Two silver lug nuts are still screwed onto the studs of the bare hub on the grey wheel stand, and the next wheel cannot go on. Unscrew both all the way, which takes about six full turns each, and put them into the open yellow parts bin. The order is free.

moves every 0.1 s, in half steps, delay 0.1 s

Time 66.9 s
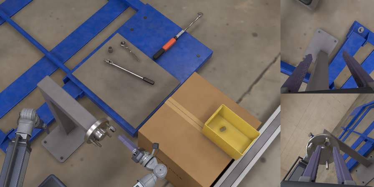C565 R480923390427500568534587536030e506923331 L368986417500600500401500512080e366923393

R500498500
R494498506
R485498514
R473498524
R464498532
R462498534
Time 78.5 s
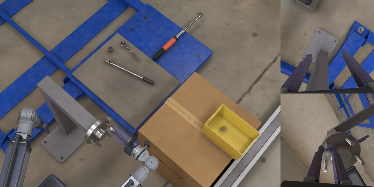C565 R470923399427500568465586462021e499923338 L368986417500600500401500512080e366923393

R501498497527500476500
hold
hold
hold
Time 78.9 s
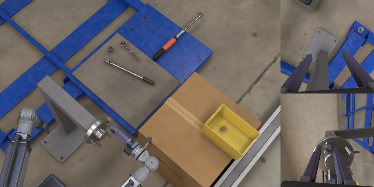C565 R470923399427500568488599488033e499923338 L368986417500600500401500512080e366923393

hold
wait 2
R500498500466500533500
R500498500430500565500
R500498500411500584500
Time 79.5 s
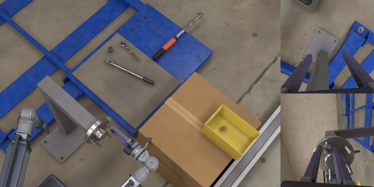C565 R470923399427500568481596480028e499923338 L368986417500600500401500512080e366923393

R500500500410500586500
R500500500410500586500
R499500498410500586500
R499500498410500586500
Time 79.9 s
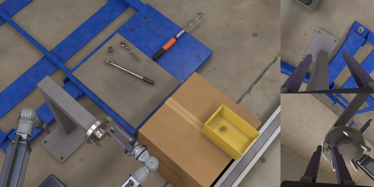C565 R471923399427500569438543435028e498923338 L368986417500600500401500512080e366923393

R500500500408500587500
R501500502410500586500
R501500502410500586500
R500500500408500587500
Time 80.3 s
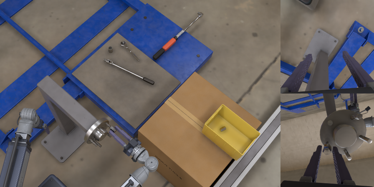C565 R470923399427500569437460433028e498923338 L368986417500600500401500512080e366923393

R499500498408500587500
R499498498410500586500
R500498500410500586500
R500498500410500586500
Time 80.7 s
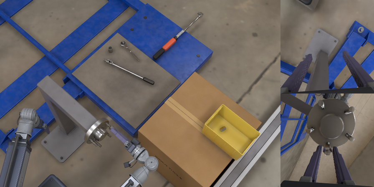C565 R470924399427501569479405479028e498923338 L368986417500600500401500512080e366923393

R500498500408500587500
R502498499408500587500
R502498499408500587500
R502498499410500586500
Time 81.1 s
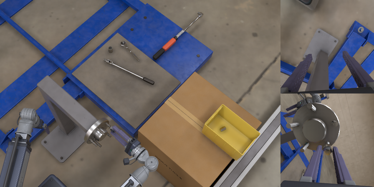C565 R470924399427501568536415539028e498923338 L368986417500600500401500512080e366923393

R500498500411500584500
R500498500410500586500
R500498500408500587500
R500498500408500587500
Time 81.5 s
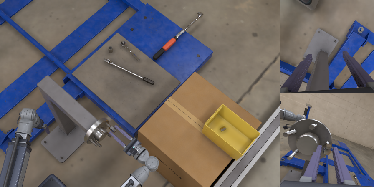C565 R470923399427500568567484572028e499923339 L368986417500600500401500512080e366923393

R499498498410502586500
R499498498410502586500
R499498498415500580482
R500498500443500552500
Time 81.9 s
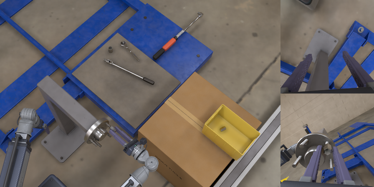C565 R470923399427500568552565555028e498923338 L368986417500600500401500512080e366923393

R500498500476500522500
hold
hold
hold
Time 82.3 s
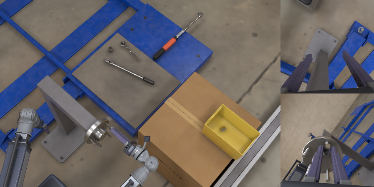C565 R470923399427500568534587536019e498923338 L368986417500600500401500512080e366923393

R500498500506500494500
R500498500536500468500
R500498500567500438500
R500498500586500419500
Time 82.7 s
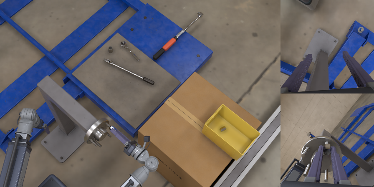C565 R470923399427500568541580543019e498923338 L368986417500600500401500512080e366923393

R500498500591500416500
R499498498591500416500
R499498498591500416500
R499498498590500414500
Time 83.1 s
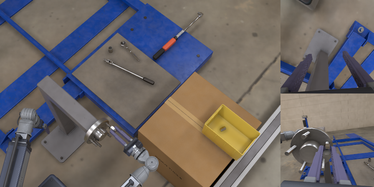C565 R470923399427500568568511573019e498923338 L368986417500600500401500512080e366923393

R499498498590500414500
R499498498590500414500
R499498498592500413500
R499498498590500414500
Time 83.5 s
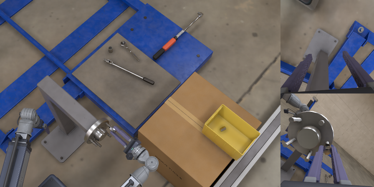C565 R471923399427500569550432554019e499923338 L368986417500600500401500512080e366923393

R499498498590500414500
R499498498592500413500
R499500498590500414500
R499500498590500414500
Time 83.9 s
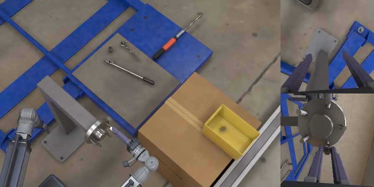C565 R471923399427500569498400497019e498923338 L368986417500600500401500512080e366923393

R499500498590500414500
R499500498592500413500
R499500498590500414500
R499500498590500414500
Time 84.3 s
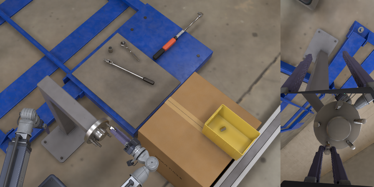C565 R471923399427500569447437443019e499923338 L368986417500600500401500512080e366923393

R499500498590500414500
R499500498590500414500
R501500497590500414500
R500500500590500414500
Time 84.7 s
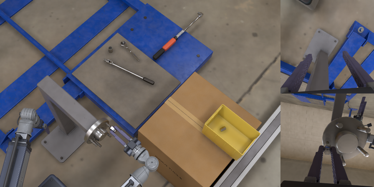C565 R471923399427500568433518428019e499923338 L368986417500600500401500512080e366923393

R500500500590500414500
R500500500590500414500
R500498500585500420515
R500498500558500446509
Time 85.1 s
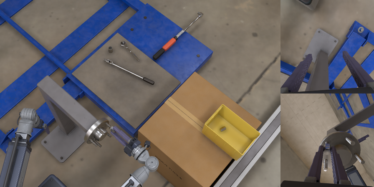C565 R471923399427500568465586463019e499923338 L368986417500600500401500512080e366923393

R500498500527500476500
hold
hold
hold
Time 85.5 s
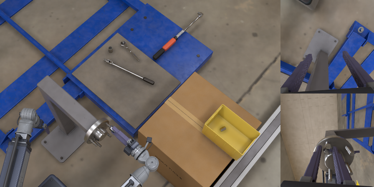C565 R470923399427500568488598487028e499923338 L368986417500600500401500512080e366923393

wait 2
R502500499464502532500
R502500499429502567500
R500498500411500584500
R500498500410500586500
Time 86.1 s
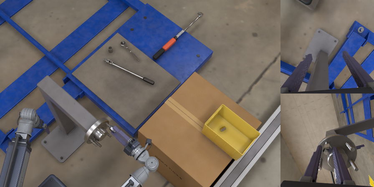C565 R471923399427500569468588466028e499923338 L368986417500600500401500512080e366923393

R500500500406500588500
R500500500406500588500
R500500500408500587500
R500500500406500588500
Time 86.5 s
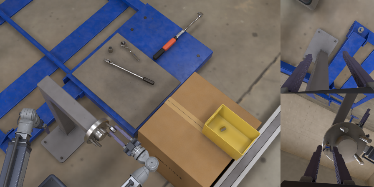C565 R471923399427500569433522429028e499923338 L368986417500600500401500512080e366923393

R500500500408500587500
R500498500408500587500
R499498498408500587500
R499498498406500588500
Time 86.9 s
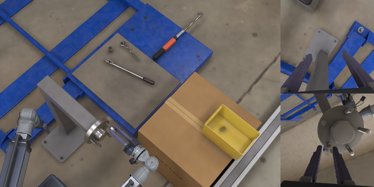C565 R471923399427500569445439442028e499923338 L368986417500600500401500512080e366923393

R500498500408500587500
R501498502408500587500
R500498500408500587500
R500498500406500588500
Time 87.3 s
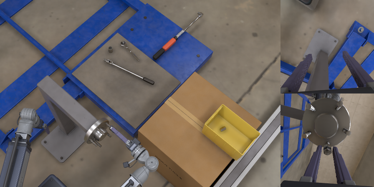C565 R471924399427500568496400497028e499923338 L368986417500600500401500512080e366923393

R499498498406500588500
R502498499406500588500
R501498497408500587500
R502498499408500587500
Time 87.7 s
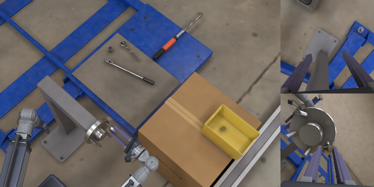C565 R470924399427501568550433554028e499923338 L368986417500600500401500512080e366923393

R500498500406500588500
R501498502406502588500
R500498500408502587500
R499498498414500581482
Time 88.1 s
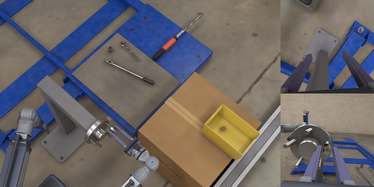C565 R471923399427500568568513573028e499923338 L368986417500600500401500512080e366923393

R499498498444500554500
R500498500476500522500
hold
R500498500500500500500
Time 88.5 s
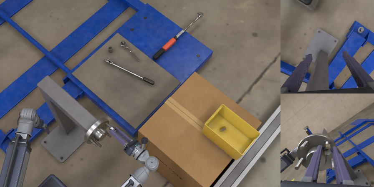C565 R470923399427500568552564556021e499923338 L368986417500600500401500512080e366923393

hold
R500498500506500494500
R500498500536500468500
R500498500569500437500
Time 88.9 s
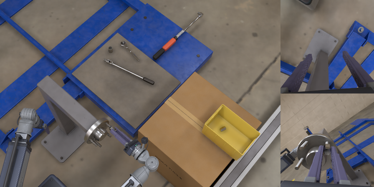C565 R471923399427500568553563557019e499923338 L368986417500600500401500512080e366923393

R500498500588500418500
R502498499592500413500
R502498499594500412500
R500498500592500413500
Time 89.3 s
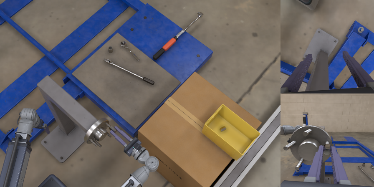C565 R471923399427500568568496573019e499923338 L368986417500600500401500512080e366923393

R500498500592500413500
R499498498592500413500
R499500498592500413500
R499500498594500412500
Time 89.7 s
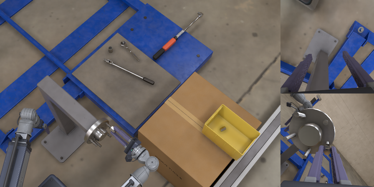C565 R471923399427500568542422545019e499923338 L368986417500600500401500512080e366923393

R501500497592500413500
R501500497592500413500
R499500498594500412500
R499500498592500413500
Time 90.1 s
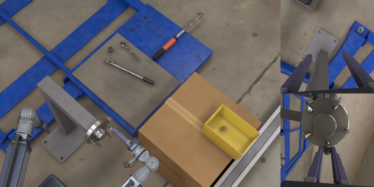C565 R471923399427500568493400493019e499923338 L368986417500600500401500512080e366923393

R499500498592500413500
R499500498592500413500
R499500498594500412500
R499498498592500413500
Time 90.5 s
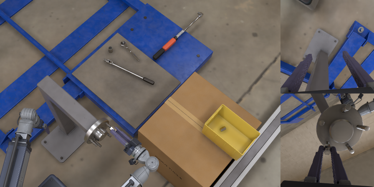C565 R471923399427500568440453436019e499923338 L368986417500600500401500512080e366923393

R499498498592502413500
R499498498592502413500
R499498498592500413500
R500498500590500414500
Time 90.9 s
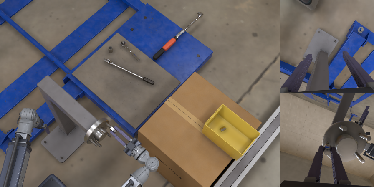C565 R471923399427500568436537432019e499923338 L368986417500600500401500512080e366923393

R502498499592500413500
R502498499588500418514
R500498500559500444509
R500498500528500473500
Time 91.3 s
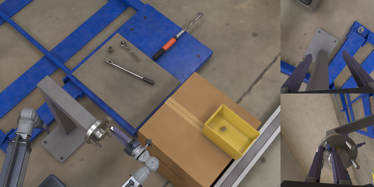C565 R471923399427500568477594475019e499923338 L368986417500600500401500512080e366923393

hold
hold
hold
hold
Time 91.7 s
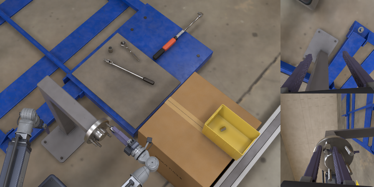C565 R471923399427500568488598487028e499923338 L368986417500600500401500512080e366923393

hold
R500498500465500534500
R500498500429500567500
R502498499410500586500
R502500499410500586500
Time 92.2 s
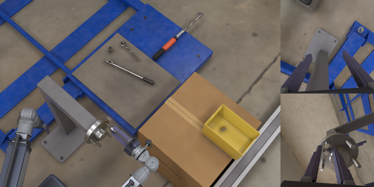C565 R471923399427500568462583459028e499923338 L368986417500600500401500512080e366923393

R502500499408500587500
R499500498406500588500
R499500498408500587500
R500500500408500587500
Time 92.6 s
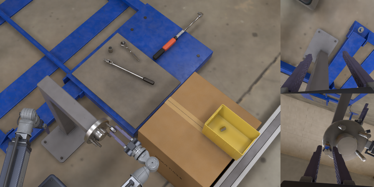C565 R471923398427500568432510427028e499923338 L368986417500600500401500512080e366923393

R500500500408500587500
R500500500406500588500
R500498500408500587500
R500498500408500587500
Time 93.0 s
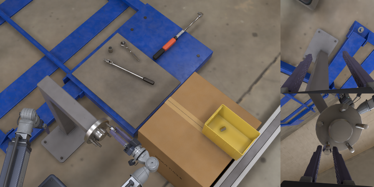C565 R471923399427500569450431448028e499923338 L368986417500600500401500512080e366923393

R500498500406500588500
R500498500408500587500
R500498500408500587500
R500498500408500587500
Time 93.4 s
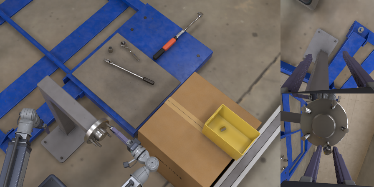C565 R471923399427500568505400505028e499923338 L368986417500600500401500512080e366923393

R502498499408500587500
R501498497408500587500
R501498497408500587500
R500498500408500587500
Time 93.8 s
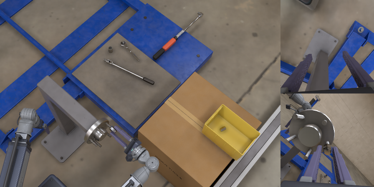C565 R471923398427500568555441559028e499923338 L368986417500600500401500512080e366923393

R501498502408500587500
R500498500408500587500
R500498500406500588500
R500498500414500581482
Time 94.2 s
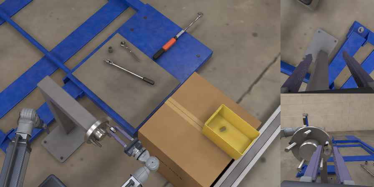C565 R471923398427500568566524571028e499923338 L368986417500600500401500512080e366923393

R500498500442502554500
R499498498476502522500
hold
hold
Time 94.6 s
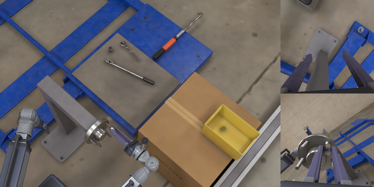C565 R471923398427500569553565555019e499923338 L368986417500600500401500512080e366923393

hold
R500498500506498494500
R500498500536498468500
R500498500568500436500
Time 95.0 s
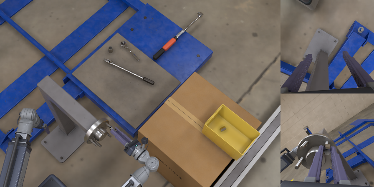C565 R471923398427500568554561558019e499923338 L368986417500600500401500512080e366923393

R500498500586500419500
R500498500592500413500
R500498500592500413500
R500498500594500412500
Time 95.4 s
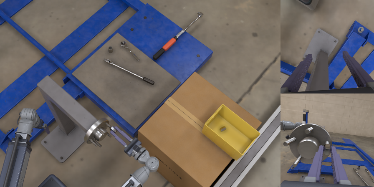C565 R471923398427500568568485572019e499923338 L368986417500600500401500512080e366923393

R499498498592500413500
R499500498594500412500
R499500498592500413500
R499500498592500413500
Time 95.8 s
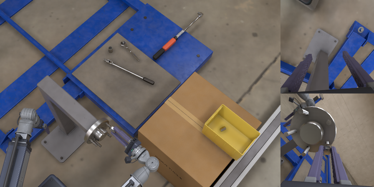C565 R471923398427500568536415539019e499923338 L368986417500600500401500512080e366923393

R499500498594500412500
R500500500594500412500
R500500500594500412500
R500500500592500413500
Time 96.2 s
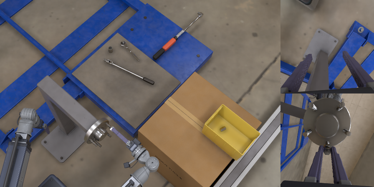C565 R471923399427500568479405478019e499923338 L368986417500600500401500512080e366923393

R500498500592500413500
R500498500594500412500
R500498500594500412500
R500498500592502413500
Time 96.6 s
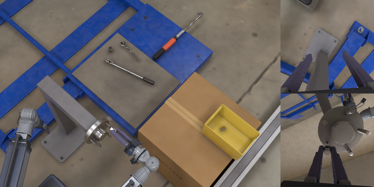C565 R471923398427500568437463432019e499923338 L368986417500600500401500512080e366923393

R500498500592502413500
R500498500592500413500
R500498500594500412500
R500498500592502413500
